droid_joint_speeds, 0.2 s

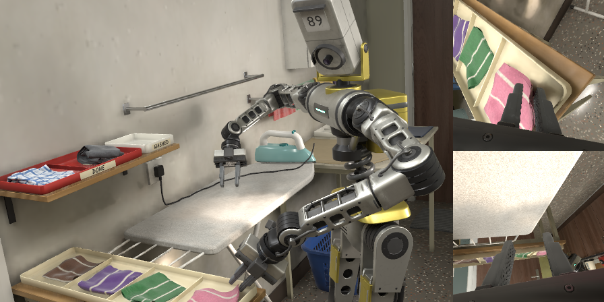R joints 55 86 -75 121 114 -41 -55, 369 -229 993, 24 67 -71, -94 33 0, 40. L joints 40 80 -67 103 98 -25 -109, 460 330 922, 54 -43 -72, -68 27 -68, 17. Torso joints 489. Base. Camera 629 1426 1513, -15 -96 -24, -98 18 -10

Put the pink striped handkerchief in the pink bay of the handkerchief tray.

[0.00, 0.00, 0.00, 0.00, 0.00, 0.00, 0.00, 0.63, 0.03, 0.15, 0.01, 0.25, -0.18, -0.02, 0.28, 0.82, 0.000, 0.000, 0.000, 0.00]
